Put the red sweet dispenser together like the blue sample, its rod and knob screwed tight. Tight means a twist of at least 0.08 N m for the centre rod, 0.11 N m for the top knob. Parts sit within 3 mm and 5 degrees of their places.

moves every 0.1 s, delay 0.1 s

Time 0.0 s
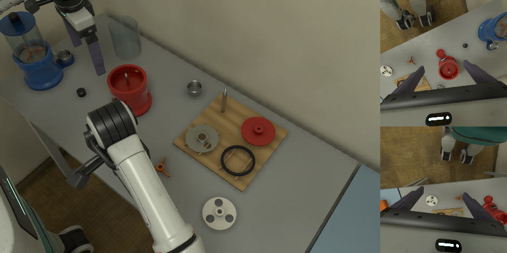C556 R468677323500600500439500580128e499642264 L425675423501600502439499579128e359641426

hold
R500497500 L500497500
R500490500e500491500 L500490500e500491500
R500482500e500482500 L500482500e500482500
R500477500e500478500 L500477499e500478500
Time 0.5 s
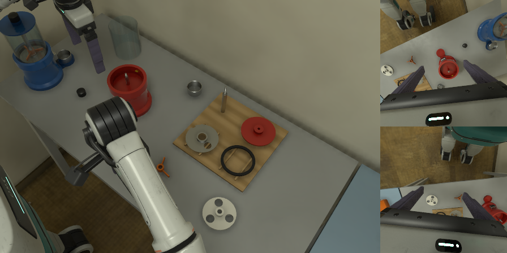C556 R468674323500600500439500580128e499641264 L425672423501600501439499579128e359639426

R500477500e500478500 L500478500e501478500
R500481500e500479499 L500481500e499479500
R500489500e501486499 L500488500e499485501
R500496500 L500496500
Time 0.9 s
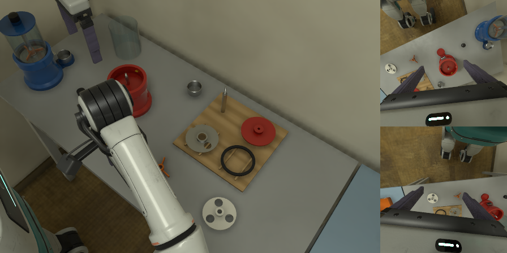C556 R468665323500600500439500579128e499631264 L425662423500600502439499579128e359629426

hold
hold
hold
hold
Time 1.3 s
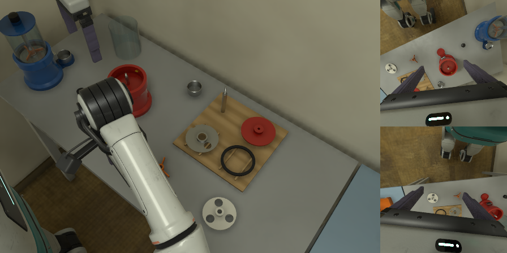C556 R468665323500600500439500580128e500629264 L425662423500600502439499579128e359628426

B503500500
B514500500
B529500500
B542500500
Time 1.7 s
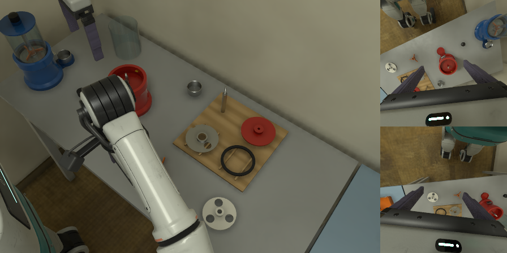C556 R470664325500600501439500579128e501629265 L428662425501600502439499579128e361628428

B551500499
B555500499
B552500500
B544500500
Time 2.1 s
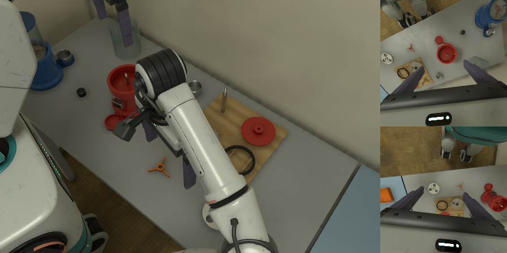C556 R489665339500600500440500580128e518629277 L447662439501600502439499579128e378628440

B531500500
B516500500
hold
hold
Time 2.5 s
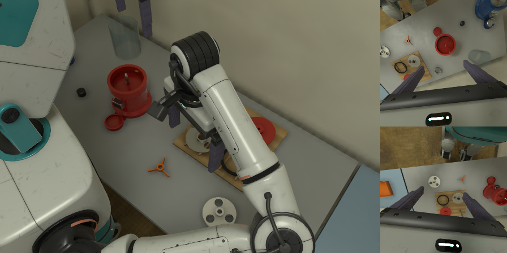C556 R499665346500600500440500580128e530629286 L457662447500600501439499579128e390628449

hold
hold
hold
hold
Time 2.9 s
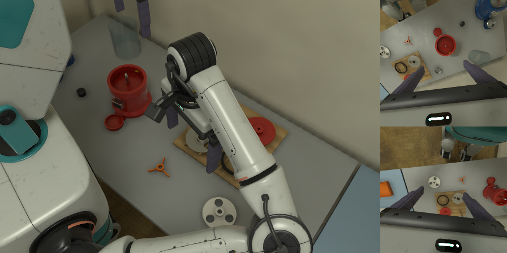C556 R498665346500600500439500580128e530629286 L456662446500600502439499579128e389628449

R500501500500500500460 L500501500500500500460
R502505500500500500460 L504505501500500500460
R505512499500500500460e501501491 L509510502500500500460e503498499
R511523496500500500460e501500481 L517518504500498500500e507495498
R515532494500500500460e502501475 L524524505500497500460e512495497
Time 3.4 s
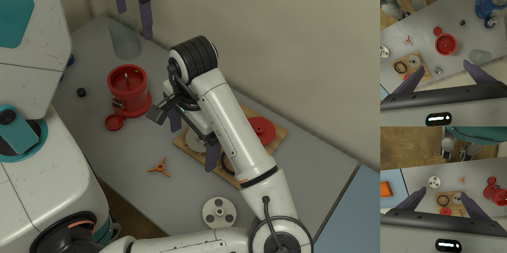C556 R499667345500600500439500580102e530630284 L458665446500600501439499579118e390628449

R519540494500500500464e501504473 L529532506500496500480e517501498
R522545495e502512476 L532537507500495499500
R520548494e503522480 L531540507500494499500
R517550493e503525482 L531541507501494499500
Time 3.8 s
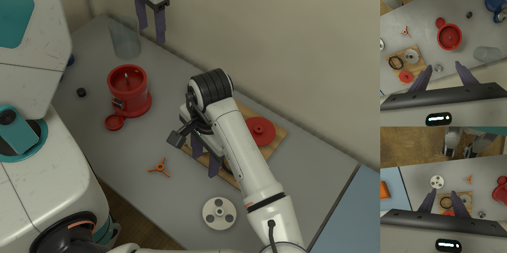C556 R507684343500600500440500580048e531633274 L470678449500600501434499575076e398628448

R515551494e502524485 L531542507501494499500
R513551495 L532543506500494499500
R511550495 L530545506500494500500
R509549495 L527546505501494499500
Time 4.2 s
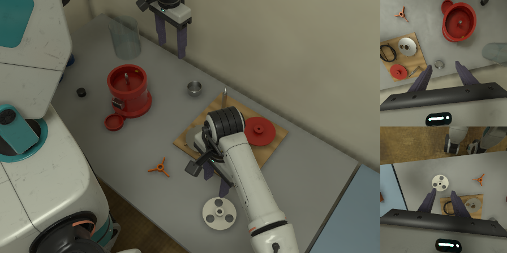C556 R514707340500600500439500580048e532644268 L483696452500600501428499569076e410635446

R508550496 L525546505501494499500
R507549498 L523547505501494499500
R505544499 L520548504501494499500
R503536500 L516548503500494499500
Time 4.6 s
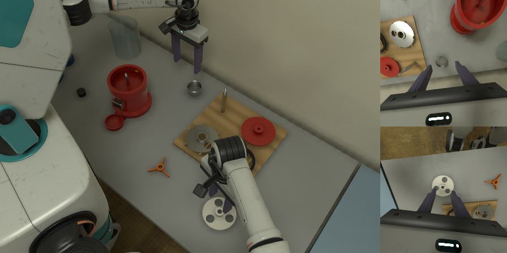C556 R517729339500600500440500580048e531654265 L495717454499600501422499562076e422645441

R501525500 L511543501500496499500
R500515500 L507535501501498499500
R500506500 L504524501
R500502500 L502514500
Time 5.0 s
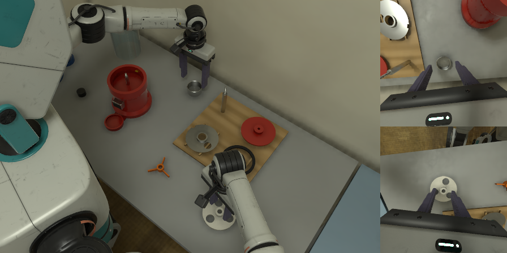C556 R518741339500600500439500580048e531659266 L500735455500600501418499557076e429655436

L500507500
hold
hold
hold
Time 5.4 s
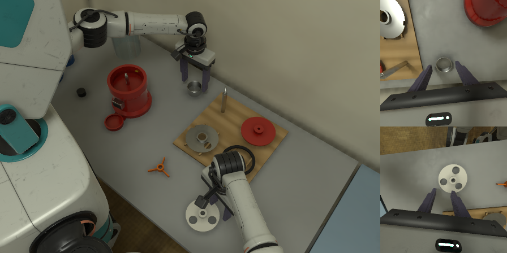C556 R518742339500600500439500580048e531659266 L500739455500600502418499557076e430657435

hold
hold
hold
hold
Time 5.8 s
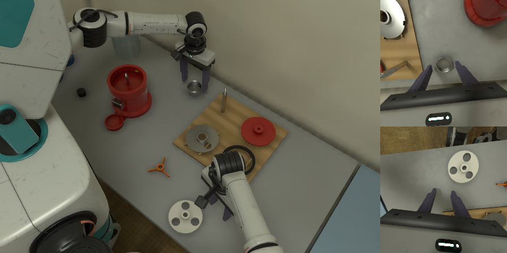C556 R518742339500600500439500580048e531659266 L500739455500600502418499557076e430657435

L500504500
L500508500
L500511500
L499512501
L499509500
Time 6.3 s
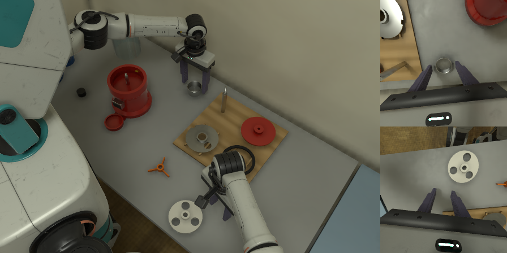C556 R518742339500600500440500580048e531659266 L500742455500600502418499557076e430659435

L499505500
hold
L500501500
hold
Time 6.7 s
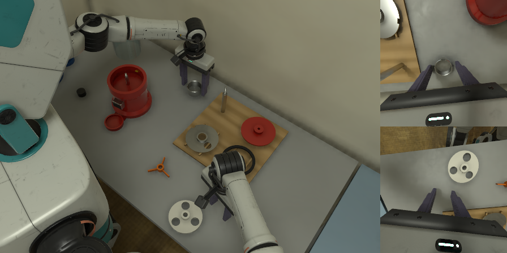C556 R518742339500600500440500580048e531659266 L500745455500600502418499557076e430660434

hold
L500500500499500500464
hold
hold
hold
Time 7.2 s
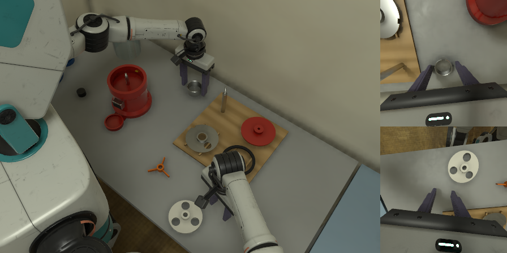C556 R518742339500600500440500580048e531659266 L500745455500600501418500557076e431660434

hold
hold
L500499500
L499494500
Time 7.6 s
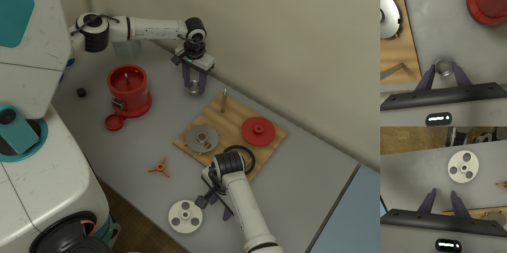C556 R518742339500600500440500580048e531659266 L500745455500600501418500557054e431660434

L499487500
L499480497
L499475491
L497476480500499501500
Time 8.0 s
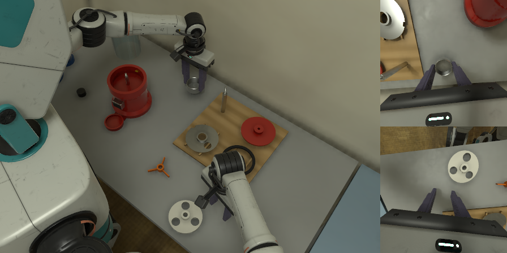C556 R518742339500600500440500580048e531659266 L499738454500600501418500557054e429658436

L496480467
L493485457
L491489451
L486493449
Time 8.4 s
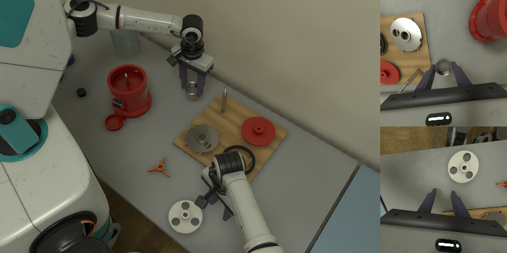C556 R518742339500600500440500580048e531659266 L497730438500600502417499556054e424652440

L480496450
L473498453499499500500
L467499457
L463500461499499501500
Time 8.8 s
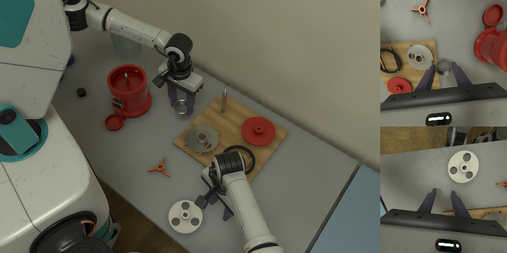C556 R518742339500600500440500580048e531659266 L487729417501600502417500556054e419649443

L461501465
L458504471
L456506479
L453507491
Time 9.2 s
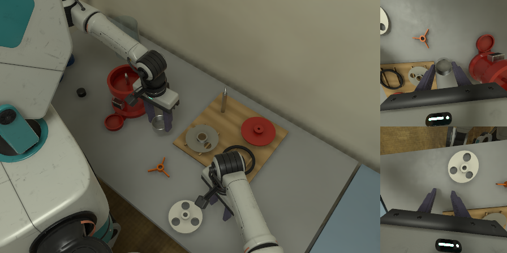C556 R518742338500600500440500580048e531659266 L470729403501600502417499555054e411649447

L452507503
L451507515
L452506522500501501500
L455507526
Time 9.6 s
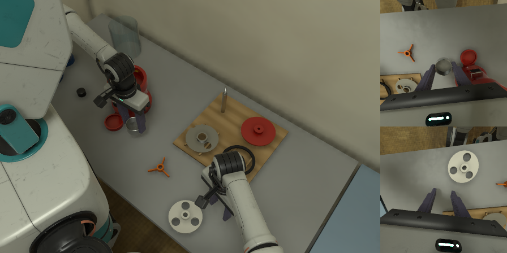C556 R518742339500600500440500580048e531659266 L449732406501600501417500555054e393651451

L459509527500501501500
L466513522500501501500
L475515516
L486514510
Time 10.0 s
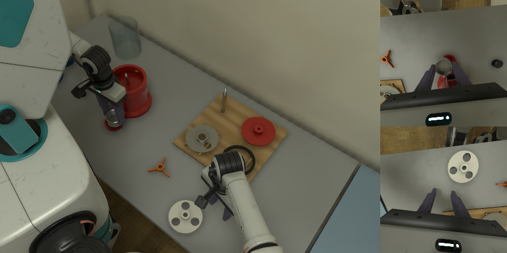C556 R518742339500600500440500580048e531659266 L432737416500600501418500557054e369652451

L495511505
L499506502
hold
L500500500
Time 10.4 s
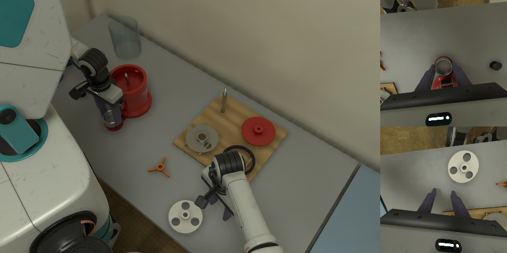C556 R518742339500600500440500580048e531659266 L430741418500600501418499557054e365653450

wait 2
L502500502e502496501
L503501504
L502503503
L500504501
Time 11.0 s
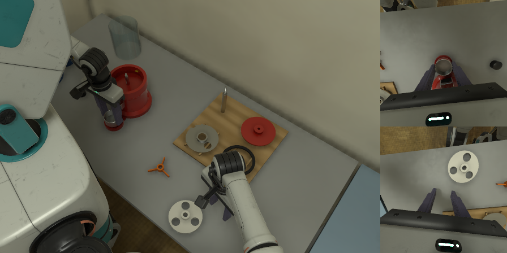C556 R518742339500600500440500580048e531659266 L430741419500600501418499557054e366652450

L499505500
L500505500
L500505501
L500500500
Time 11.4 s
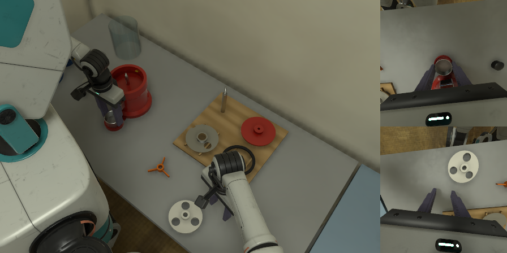C556 R518742338500600500439500580048e531659266 L430743419500600501418499557054e366653450

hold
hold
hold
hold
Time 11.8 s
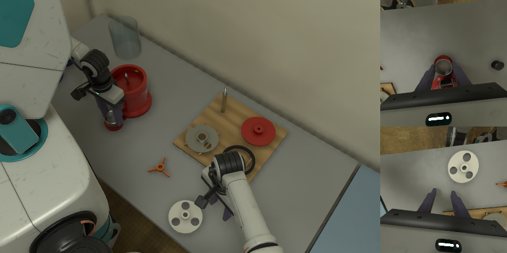C556 R518742339500600500440500580048e531659266 L430743419500600501418499557054e366653450

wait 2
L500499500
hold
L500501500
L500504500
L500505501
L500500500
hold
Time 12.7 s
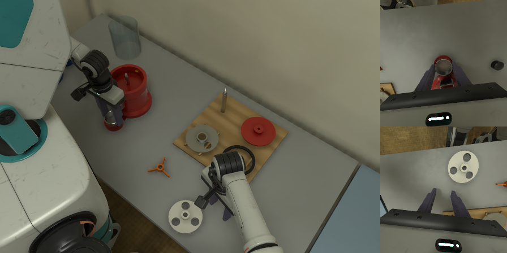C556 R518742338500600500440500580048e531659266 L430743419500600502418499557054e366653450

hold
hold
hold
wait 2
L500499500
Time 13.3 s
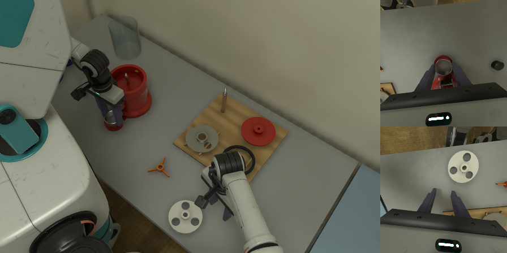C556 R518742339500600500440500580048e531659266 L430743419500600501418499557054e366653450

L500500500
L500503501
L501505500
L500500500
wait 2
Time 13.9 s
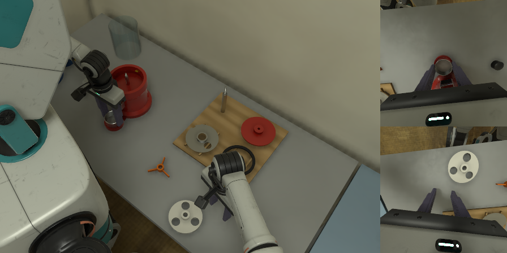C556 R518742338500600500440500580048e531659266 L430743419499600502418498557054e366653450

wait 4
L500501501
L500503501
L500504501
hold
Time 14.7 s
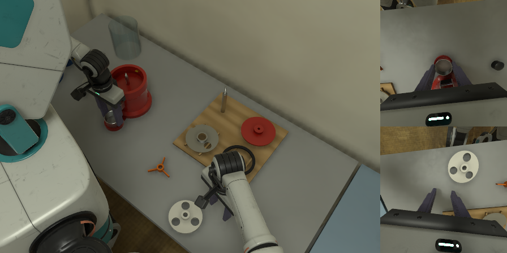C556 R518742338500600500440500580048e531659266 L430743419500600501418499557054e366653450

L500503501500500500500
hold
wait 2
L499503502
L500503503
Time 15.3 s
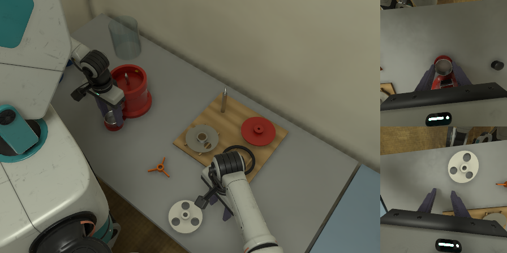C556 R518742338500600500440500580048e531659266 L430743419500600502418499557054e366653450

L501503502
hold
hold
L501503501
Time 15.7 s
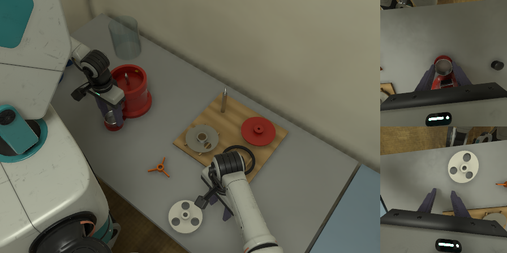C556 R518742338500600500440500580048e531659266 L430743419499600502418498557054e366653450

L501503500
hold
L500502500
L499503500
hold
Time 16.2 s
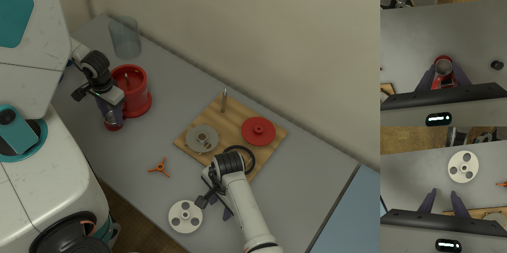C556 R518742338500600500440500580048e531659266 L430743419499600502418498557054e367653450

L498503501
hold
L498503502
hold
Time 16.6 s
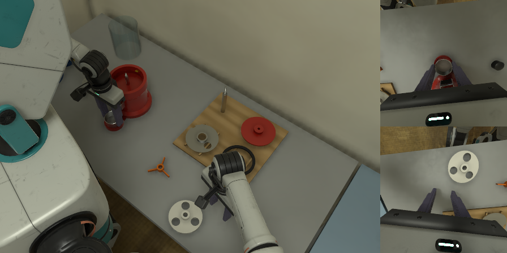C556 R518742338500600500440500580048e531659266 L430743419500600502418499557054e366653450

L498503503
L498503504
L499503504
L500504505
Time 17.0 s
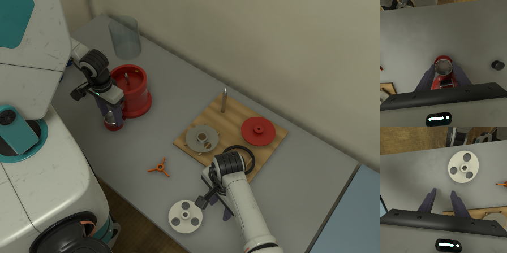C556 R518742338500600500440500580048e531659266 L430743419500600501418500557054e365653450

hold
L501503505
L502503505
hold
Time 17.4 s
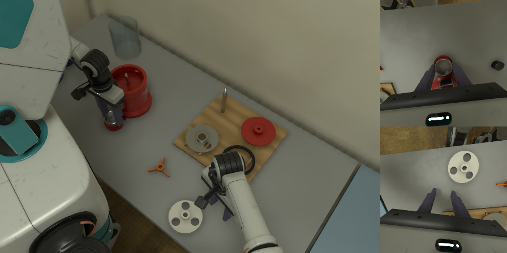C556 R518742338500600500440500580048e531659266 L430743419500600501418499557054e366653450

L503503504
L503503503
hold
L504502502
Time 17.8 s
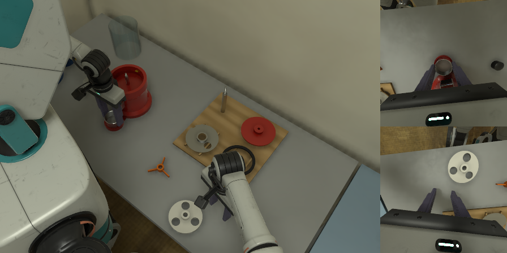C556 R518742338500600500439500580048e531659266 L430743419499600501417498556054e367653450

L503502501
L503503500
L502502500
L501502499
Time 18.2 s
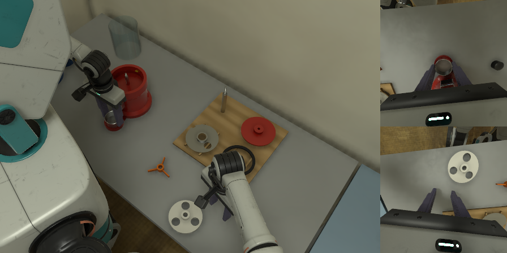C556 R518742338500600500440500580048e531659266 L430743419499600502417498556054e367653450

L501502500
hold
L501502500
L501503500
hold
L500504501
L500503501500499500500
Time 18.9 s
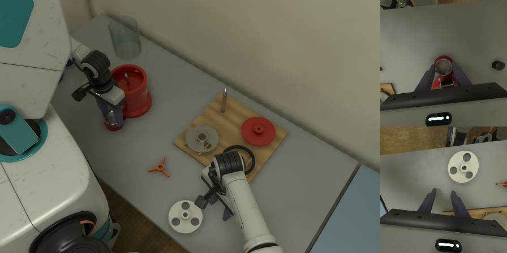C556 R518742338500600500440500580048e531659266 L430743419499600502418499557054e367653450

hold
L499503500500500501500
L499503500499500501500
L500502500
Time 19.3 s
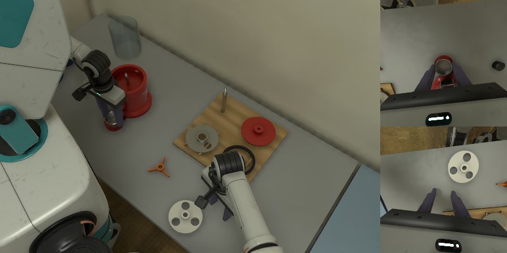C556 R518742338500600500440500580048e531659266 L430744419499600501417499556054e367653450

hold
L499503499
L498503499
hold
L498503500
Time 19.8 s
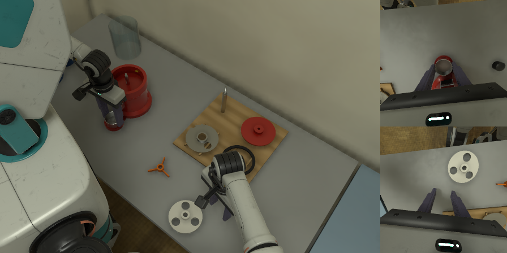C556 R518742338500600500440500580048e531659266 L430744419499600500417499556054e367653450

L499503501
L499503500
hold
L500503500
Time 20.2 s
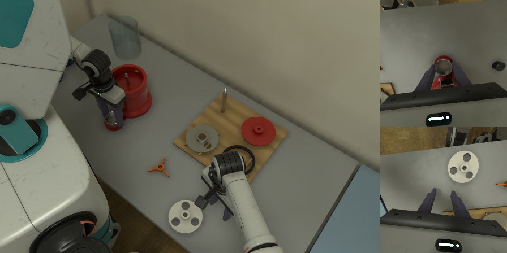C556 R518742338500600500440500580048e531659266 L430744419499600500417499556054e367653450

hold
L501503499
L500503498
hold
L500503497
